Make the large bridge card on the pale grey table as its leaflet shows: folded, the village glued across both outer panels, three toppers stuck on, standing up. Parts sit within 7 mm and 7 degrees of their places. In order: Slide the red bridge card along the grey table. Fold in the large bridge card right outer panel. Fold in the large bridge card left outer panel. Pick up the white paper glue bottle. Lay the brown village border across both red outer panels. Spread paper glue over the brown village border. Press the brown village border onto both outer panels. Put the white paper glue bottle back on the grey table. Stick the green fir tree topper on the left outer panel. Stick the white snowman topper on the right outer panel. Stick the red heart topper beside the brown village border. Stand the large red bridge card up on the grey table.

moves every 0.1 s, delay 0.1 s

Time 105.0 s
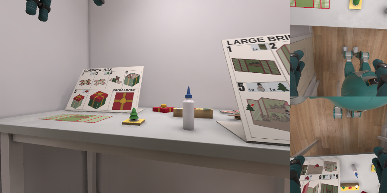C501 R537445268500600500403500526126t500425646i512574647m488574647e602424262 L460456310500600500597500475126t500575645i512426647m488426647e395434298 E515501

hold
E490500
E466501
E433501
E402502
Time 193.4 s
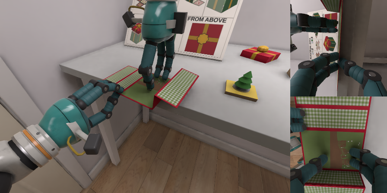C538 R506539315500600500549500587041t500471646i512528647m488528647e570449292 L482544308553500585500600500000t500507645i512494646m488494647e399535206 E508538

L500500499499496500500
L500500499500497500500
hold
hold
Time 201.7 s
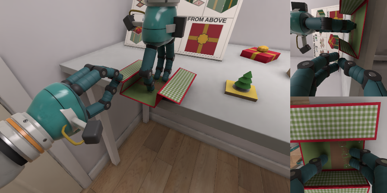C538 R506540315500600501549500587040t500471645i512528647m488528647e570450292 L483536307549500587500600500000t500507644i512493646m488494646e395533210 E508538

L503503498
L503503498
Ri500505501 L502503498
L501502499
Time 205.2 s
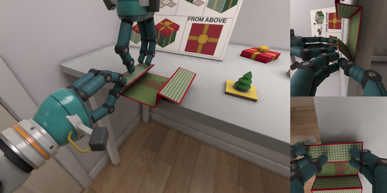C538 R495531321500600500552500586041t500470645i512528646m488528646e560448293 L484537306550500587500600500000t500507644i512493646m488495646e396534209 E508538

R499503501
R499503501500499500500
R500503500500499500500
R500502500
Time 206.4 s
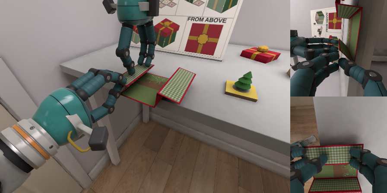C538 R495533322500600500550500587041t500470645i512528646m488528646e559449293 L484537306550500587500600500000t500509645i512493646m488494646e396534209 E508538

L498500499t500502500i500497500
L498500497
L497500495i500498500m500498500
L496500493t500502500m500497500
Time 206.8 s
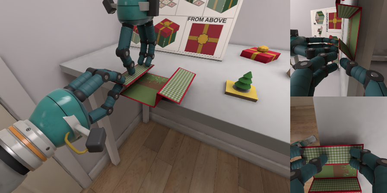C538 R495533322500600500550500587041t500471645i512528646m488528646e559449293 L483537304550500587500600500003t500511645i512490646m488491646e396533207 E508538

Rm500501501 L495500492i500498500
L495500493e497496491
L495500494t500501501
L494501495
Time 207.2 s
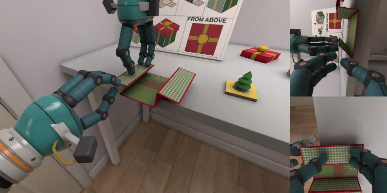C538 R495533322500600500550500587041t500470645i512528646m488528647e559449293 L481537301550500587500600500007t500512645i512488646m488489646e395532203 E508538

L492502496
L491502498
L489502499e494494496
L489502500
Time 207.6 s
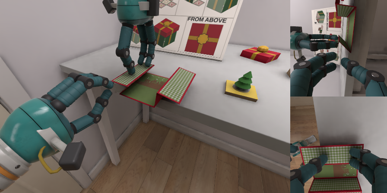C538 R495533322500600500550500587041t500471645i512528646m488528647e559449293 L477538300550500587500600500007t500513646i512488646m488489646e393529200 E508538

L489502502
L490502503
L492502502
L495501502
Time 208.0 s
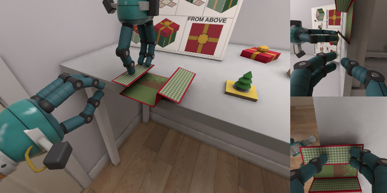C538 R495533322500600500550500587041t500470645i512528646m488528647e559449293 L473539301550500587500600500007t500513646i512488646m488489646e390527199 E508538

Rm500501500 L497501501
hold
L500500500
hold
hold
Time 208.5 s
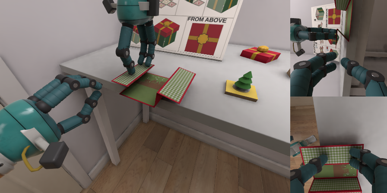C538 R495533322500600500550500587041t500470645i512528646m488528647e559449293 L472539301550500587500600500007t500513646i512488646m488489646e390527199 E508538

R501501499501500501500
R502502499501500502500
R503502499502500503500e507496499
R503502499502500504500
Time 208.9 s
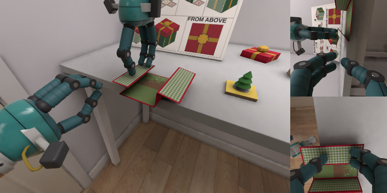C538 R496533322498600502550500587041t500470645i512528646m488528647e561449293 L472539301550500587500600500007t500513646i512488646m488489646e390527199 E508538

R503502498503500504500
R503504497503500505500
R504503498503500505500m500499500
R504503498502500505500t500501500
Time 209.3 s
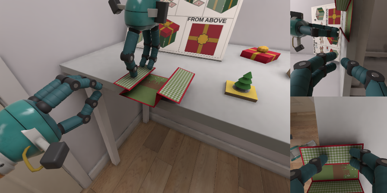C538 R497534321491599505550499587041t500470645i512528646m488529647e565448292 L472539301550500587500600500007t500513646i512488646m488489646e390527199 E508538

R503503499503500505500
R503503498503500505500
R503503498503500505500
R503503499503500505500
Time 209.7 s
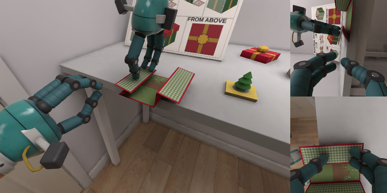C538 R498536320483598510550499587040t500471645i512528646m488528647e573449291 L472539301550500587500600500007t500513646i512488646m488489646e390527199 E508538

R502503499502500504500
R501502499501500503500t500499500
R501502499501500502500
R501501499501500502500
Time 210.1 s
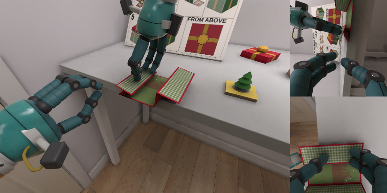C538 R499537320479597512550500587040t500471645i512528646m488528647e576450291 L472539301550500587500600500007t500513646i512488646m488489646e390527199 E508538

hold
hold
hold
hold
hold
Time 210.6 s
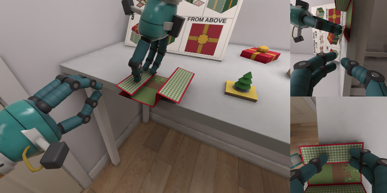C538 R499537320477597513550500587041t500471645i512528646m488528647e577450291 L472539301550500587500600500007t500513646i512488646m488489646e390527199 E508538

R500501500501500500500
R500502500501500501500
R500502500501500502500
R501502500t500501500
hold
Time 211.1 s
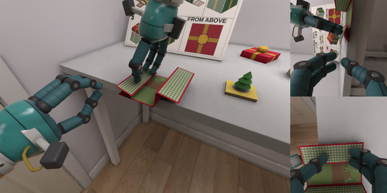C538 R499537320476596514550500587041t500470645i512528646m488528647e578450290 L472539301550500587500600500007t500513646i512488646m488489646e390527199 E508538

hold
hold
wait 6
R499499500
R499498500499500499500
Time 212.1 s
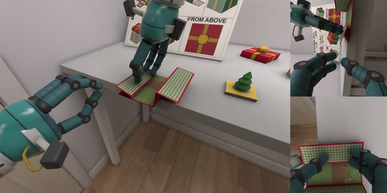C538 R499537320476596514550499587040t500471645i512528646m488528647e578450290 L472539301550500587500600500007t500513646i512488646m488489646e390527199 E508538

R498496501499500498500t500499500
R498496502498500497500
R497495502498500496500
R497495502498500495500
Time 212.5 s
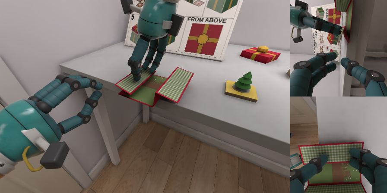C538 R498536320479597512550500587040t500471645i512528646m488528647e575449291 L472539301550500587500600500007t500513646i512488646m488489646e390527199 E508538

R495494502497500496500
R495494503497500496500
R495495503498500496500
R494495503498500496500
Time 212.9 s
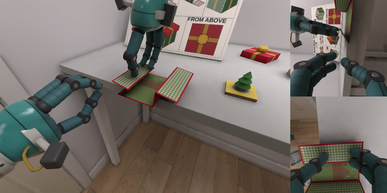C538 R497533321485599509549500587040t500471645i512528646m488528647e570448292 L472539301550500587500600500007t500513646i512488646m488489646e390527199 E508538

R494495504498500496500
R493495504498500496500
R493497504498500496500
R493497505498500496500e482498501
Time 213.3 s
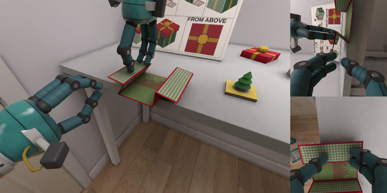C538 R494531323491599505549500587040t500471645i512528646m488528647e563448293 L472539301550500587500600500007t500513646i512488646m488489646e390527199 E508538

R493498505497500496500
R493499505497500496500
R494501504498500497500
R495500503499500498500
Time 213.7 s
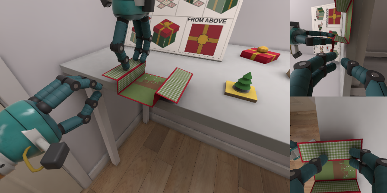C538 R491531325497600501549500587040t500471645i512528646m488528647e556449293 L472539301550500587500600500007t500513646i512488646m488489646e390527199 E508538

R497498501m500501500
R499496500
R500495500
R500494500
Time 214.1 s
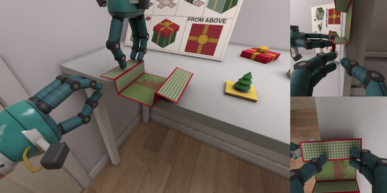C538 R490530325498600501549500587041t500471645i512528646m488528647e555448293 L472539301550500587500600500007t500513646i512488646m488489646e390527199 E508538

R500492500
R500491500
R500493500
R500495500
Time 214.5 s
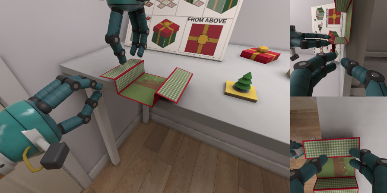C538 R490526325498600501549500587041t500471645i512528646m488528647e555447292 L472539301550500587500600500007t500513646i512488646m488489646e390527199 E508538

hold
hold
hold
R500496501e501503500 L500496501e504500496
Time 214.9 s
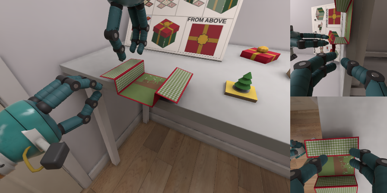C538 R490525325498600501549500587041t500471645i512528646m488528647e555446292 L472539301550500587500600500007t500513646i512488646m488489646e390527199 E508538

R500486501501500500500e505508499 L500487502501500500500e513498488
R500475501502500500500e506509495 L500478502502500499500e520493481
R500470501502500500500e502506490 L501472501e522489480
R500472500e497505487 L501473500501499500500e517487485
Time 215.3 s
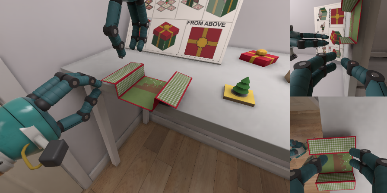C538 R491515327498600503549498587041t500470645i512528646m488528647e558447291 L473530303550498587501600502007t500513646i512488646m488489646e398523194 E508538

R500478499e493507484 L500477499e513487488
R500487499e488509481 L499486498499500500500e512488489
R499501499498500500500e485515481 L499497498497500500500e509491490
R500508499e490518489 L499505498497500501500e507497493
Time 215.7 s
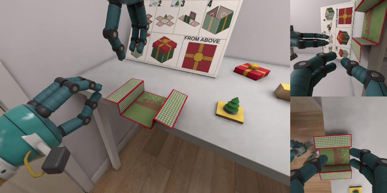C538 R489522325498600503551498586041t500470645i512528646m488528647e553465284 L471537302550497586501600503007t500513646i512488646m488489646e398535190 E508538

R500508499
R500502500500500500500
hold
hold
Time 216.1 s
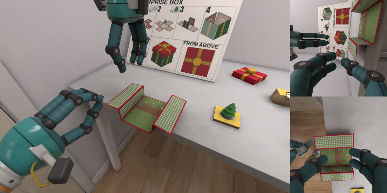C538 R492527321498600501550500587041t500470645i512528646m488528647e554471277 L474540297550500587500600500007t500513646i512488646m488489646e404536183 E508538

hold
R501498501500499500500
R503497502501497499500
R506496503501494499500
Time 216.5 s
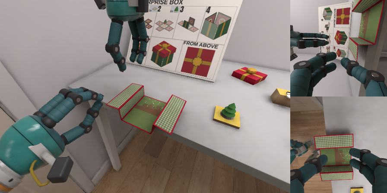C538 R492526321498600501549500587041t500470645i512528646m488528647e554471277 L474540297550500587500600500007t500513646i512488646m488489646e404535184 E508538

R508496503501492499500
R510495503501490499500
R512493504502487499500e511490501
R514492505502485499500
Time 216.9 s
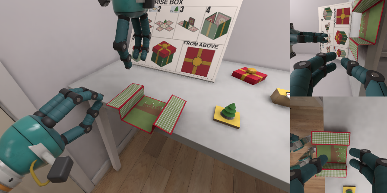C538 R496524322500600503537498593041t500470645i512528646m488528647e557469277 L474540297550500587500600500007t500513646i512488646m488489646e404535183 E508538

R516491506502483498500e513488501
R518492505502481497500
R521490505502479497500e516486500
R523489505501477497500
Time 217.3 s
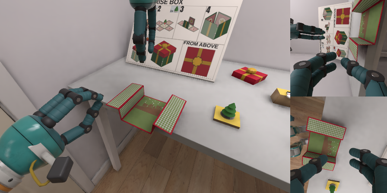C538 R503521325502600506510494599041t500470645i512528646m488528647e564464277 L474540297550500587500600500007t500513646i512488646m488489646e404535184 E508538

R524488504501476496500e518483498
R526489503501475496500
R528487503500473496500e521482496
R530487502499472495500e521479494
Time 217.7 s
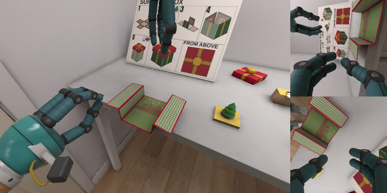C538 R514516326505599509473493596041t500470645i512528646m488528647e573457276 L474540297550500587500600500007t500513646i512488646m488489646e404535183 E508538

R530486500499471495500e522479493
R531487498499471495500e523482492
R532488497498470495500e523482490
R533487496498469495500e523481489
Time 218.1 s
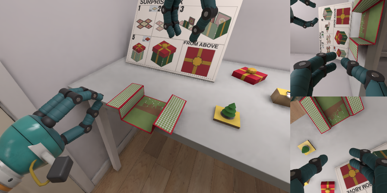C538 R528510326508599511435497576041t500470645i512528646m488528647e583448273 L474540297550500587500600500007t500513646i512488646m488489646e404535184 E508538

R533488494497469495500e523481488
R532489493496470495500e522482487
R531489491496470496500e521483485
R531489489496470497500e522483483
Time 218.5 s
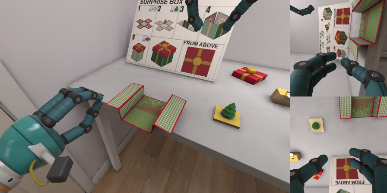C538 R542505323510599510408505539041t500470645i512528646m488528647e593441267 L474540297550500587500600500007t500513646i512488646m488489646e404535184 E508538

R531490488495471497500e521484483
R530493486495471497500e520486483
R528492485495472498500e520486482
R526491485495473499500e519487481
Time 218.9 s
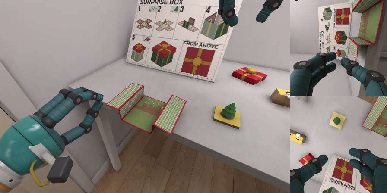C538 R553502319510599508401510501041t500470645i512528646m488528647e600436261 L474540297550500587500600500007t500513646i512488646m488489646e404535183 E508538

R524494484495474499500e517490482
R522494484496475499500e516490480
R520495483496476500500e515491481
R518497483496477501500e514492482
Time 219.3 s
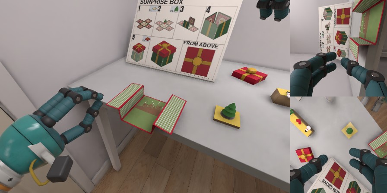C538 R565498311508599505410510458041t500470645i512528646m488528647e609429250 L474539297550500587500600501007t500513646i512488646m488489646e404535184 E508538

R517498484496479502500
R515496485497480502500e512494483
R513498485497482501500
R510498487498484501500e509495486
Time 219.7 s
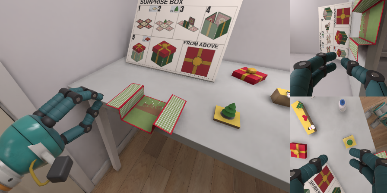C538 R572497304505600502427505431041t500470645i512528646m488528647e615427243 L474540297550500587500600500007t500513646i512488646m488489646e404535184 E508538

R509499488498486502500
R507499490498488502500e507497488
R506498491499490502500 L501499500
R505499493499491502500
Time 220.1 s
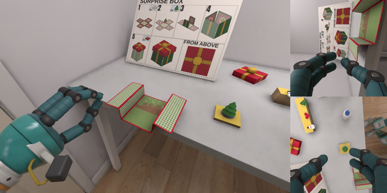C538 R575496299502600501441502419041t500470645i512528646m488528647e618426239 L474539297550500587500600500007t500513646i512488646m488489646e404535184 E508538

R504501494499494501500e503499494
R502500496500496500500
R501499498500498500500
hold
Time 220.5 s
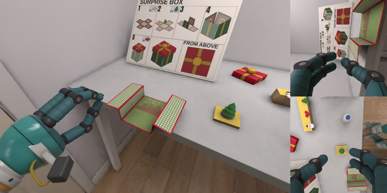C538 R577496296500600500450501413041t500470645i512528646m488528647e619426236 L474540297550500587500600500007t500513646i512488646m488489646e404535183 E508538

hold
hold
hold
E497500
E478497
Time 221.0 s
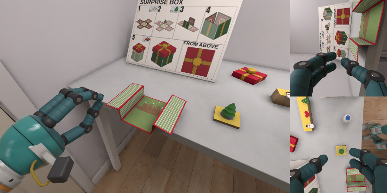C538 R577497296500600500450500413041t500470645i512528646m488528647e619426236 L474540297550500587500600500007t500513646i512488646m488489646e404536183 E508538

E447493
E413489
E387485
E376484
